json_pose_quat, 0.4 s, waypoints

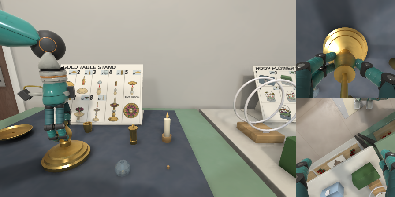R 424 -303 313, 0 0 -100, 0 100 0, 126, tips 0 -75 146, 12 74 147, -12 74 147. L 373 447 92, 0 0 -100, 71 71 0, 33, tips 0 25 145, 12 -25 146, -12 -25 146. Base. Camera 188 48 293, 82 50 -26, 52 -85 0
{"right": {"position": [0.424, -0.303, 0.313], "rotation": [0.001, 0.000, 1.000, 0.001], "gripper": 0.126, "thumb": [0.000, -0.075, 0.146], "index": [0.012, 0.074, 0.147], "middle": [-0.012, 0.074, 0.147]}, "left": {"position": [0.373, 0.447, 0.092], "rotation": [0.000, 0.382, 0.924, -0.001], "gripper": 0.033, "thumb": [0.000, 0.025, 0.145], "index": [0.012, -0.025, 0.146], "middle": [-0.012, -0.025, 0.146]}, "base": [0.000, 0.000, 0.000]}

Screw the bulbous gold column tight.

{"right": {"position": [0.424, -0.302, 0.313]}, "left": {"position": [0.373, 0.447, 0.091], "rotation": [0.000, 0.744, 0.668, -0.001], "gripper": 0.018, "thumb": [0.000, 0.010, 0.140], "index": [0.012, -0.012, 0.143], "middle": [-0.012, -0.013, 0.143]}}
